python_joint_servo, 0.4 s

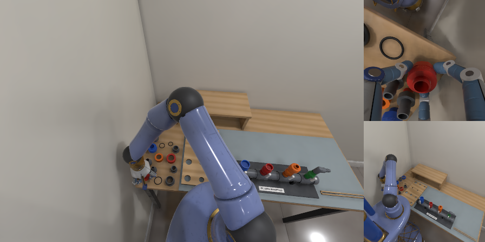R joints -32 57 36 110 -61 34 21, 270 374 33, 0 0 -100, 4 100 0, 38, tips 0 -29 147, 21 12 145, -24 14 146. Torso joints 586. Base. Camera 15 159 843, 61 6 -79, 10 -100 0
arm.servo_j([-0.559, 1.001, 0.620, 1.916, -1.065, 0.593, 0.373])
arm.gripper.move(0.038)
arm.move_thumb(0.000, -0.029, 0.147)
arm.move_index(0.021, 0.012, 0.145)
arm.move_middle(-0.024, 0.014, 0.146)
torso.move(0.586)
base.move(0.000, 0.000, 0.000)

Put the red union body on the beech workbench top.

arm.servo_j([-0.570, 1.014, 0.600, 1.913, -1.084, 0.572, 0.388])
arm.gripper.move(0.024)
arm.move_thumb(0.000, -0.005, 0.136)
arm.move_index(0.001, -0.002, 0.133)
arm.move_middle(0.000, -0.006, 0.130)
